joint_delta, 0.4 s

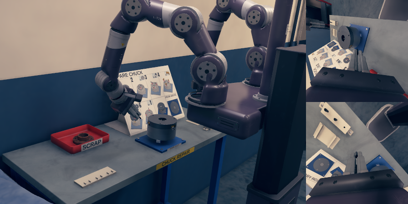R joints 5 14 45 108 -2 13 -58, 349 -213 146, 0 -1 -100, -82 57 -1, 9. L joints 27 33 34 99 54 52 -74, 374 188 173, 2 -71 -71, -2 71 -71, 4. Torso joints 857. Base. Camera -486 1050 616, 64 -71 -30, -73 -68 7

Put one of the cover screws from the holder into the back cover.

R415485482507522529262492 L500500500500500500500496
